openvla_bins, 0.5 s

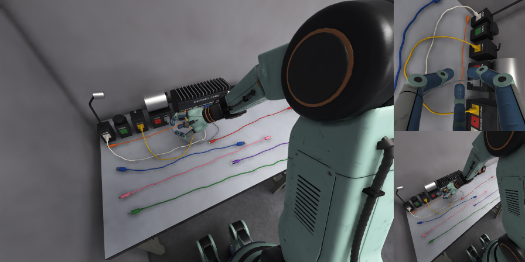R -80 -14 637, -78 27 57, -8 -94 34, 25, tips 0 -19 147, 20 12 147, -16 10 147. Base. Camera 593, 0 -67 -75

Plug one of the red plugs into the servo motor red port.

204 130 147 134 91 74 44 128 128 128 128 128 128 128 128 128 128 128 128
